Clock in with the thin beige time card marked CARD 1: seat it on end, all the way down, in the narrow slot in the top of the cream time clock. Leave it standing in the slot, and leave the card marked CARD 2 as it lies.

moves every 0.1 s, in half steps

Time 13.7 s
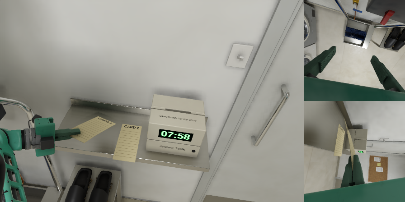C542 R460650374587526542512407534000e456628267 L313684388499600500599501489104e331630298

R576394512466492509500
R580402516466492509500
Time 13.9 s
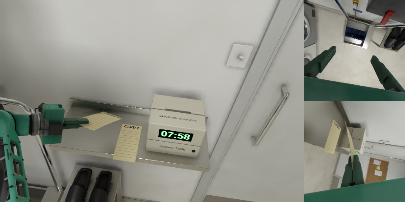C542 R468639375585535540514412545000e456626264 L313684388499600500599501489104e331630298

R583408517467492511500
R586418522467492511500
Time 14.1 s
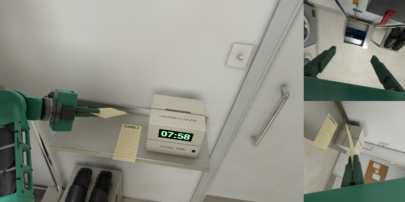C542 R477629376582543538516419556000e454625265 L313684388499600500599501489104e331630298

R590424524465492512500
R597430527463492513500
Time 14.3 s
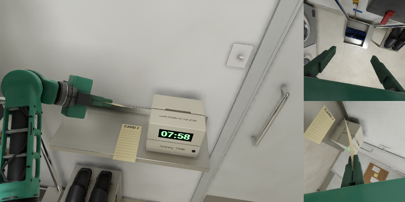C542 R487621379579551535518428567000e451624270 L313684388499600500599501489104e331630298

R601438530463492513500
R608446534461490513500
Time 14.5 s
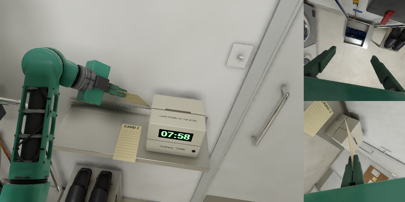C542 R497615382575559529519438576000e450622280 L313684388499600500599501489104e331630298

R610456538459490514500
R610466540457490515500
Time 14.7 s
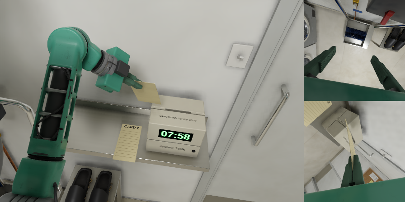C542 R509610385571567523519451585000e453618292 L313684388499600500599501489104e331630298

R609474543457488515500
R603488545457488515500
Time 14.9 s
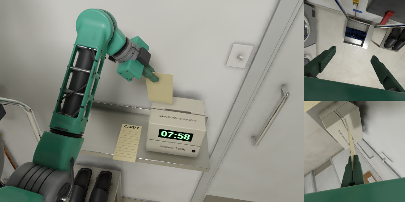C542 R520607390566573515517466592000e458612304 L313684388499600500599501489104e331630298

R595496543459490514500
R573502537465492512500
